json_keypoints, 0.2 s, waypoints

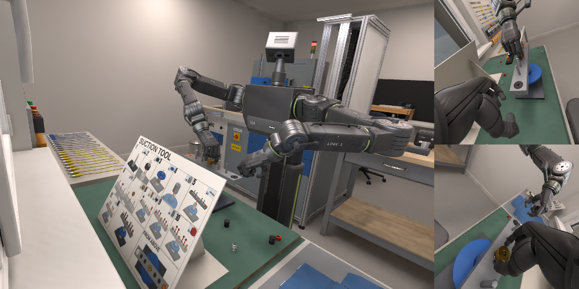R 441 6 977, 0 -1 -100, -9 100 -1, 21, tips 13 16 105, 12 63 105, 6 36 62, -8 33 55, -18 33 50. L 440 211 982, -21 -15 -96, -57 82 -1, 17, tips 14 -19 90, 14 -60 92, 5 -37 62, -8 -34 55, -18 -33 50. Base. Camera 992 625 1273, -66 -70 -27, -74 66 8
{"right": {"points": [440.8, 7.7, 1097.2, 442.6, -14.2, 977.5, 439.2, 26.4, 976.9], "thumb": [12.7, 16.1, 104.5], "index": [12.3, 62.8, 105.3], "middle": [5.6, 36.2, 61.8], "ring": [-8.0, 33.3, 54.9], "little": [-17.7, 32.5, 49.6]}, "left": {"points": [465.8, 229.5, 1097.9, 429.8, 226.0, 982.1, 450.9, 195.9, 982.2], "thumb": [14.1, -19.0, 90.5], "index": [13.9, -60.1, 91.6], "middle": [5.4, -36.6, 61.9], "ring": [-8.3, -33.9, 55.1], "little": [-17.6, -33.0, 50.0]}, "base": [0.0, 0.0, 0.000]}

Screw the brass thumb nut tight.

{"right": {"points": [441.9, 3.5, 1096.4, 453.9, -13.2, 976.5, 429.9, 19.9, 976.4], "thumb": [12.1, 16.4, 104.6], "index": [12.3, 62.7, 105.3], "middle": [5.6, 36.2, 62.0], "ring": [-8.0, 33.4, 55.0], "little": [-17.4, 32.5, 49.8]}, "left": {"points": [466.2, 229.4, 1097.5, 430.0, 226.0, 981.6, 451.4, 195.5, 981.8], "thumb": [13.3, -18.5, 90.5], "middle": [5.4, -36.7, 61.5], "ring": [-8.4, -33.8, 55.0], "little": [-17.8, -33.0, 49.7]}, "base": [0.0, -0.1, 0.000]}
